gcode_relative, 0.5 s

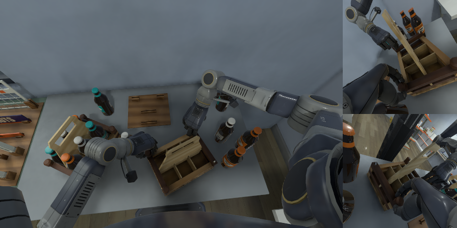R 388 -139 109, 0 0 -100, -79 62 0, 20, tips 15 28 124, 24 62 125, 6 64 125, -10 41 65, -21 39 59. L 307 67 111, 0 0 -100, -53 85 0, 20, tips 15 -27 124, 25 -62 126, 6 -63 125, -10 -43 56, -22 -42 51. Base. Head -6 60. Camera 99 -7 774, 49 -5 -87, -10 -99 0

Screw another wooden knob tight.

T1 G91 G1 X0.0 Y-0.3 Z-0.1 A-0.1 B0.3 C-16.9 S3.4
T1 M100 (thumb) 0.6 7.6 -2.7
T1 M100 (index) -0.1 -3.8 -1.8
T1 M100 (middle) -0.9 -4.1 -1.6
T1 M100 (ring) 0.0 0.0 -2.7
T1 M100 (little) 0.5 -0.7 -2.6
T2 G91 G1 X0.0 Y0.0 Z0.0 A0.0 B0.0 C0.0 S4.9
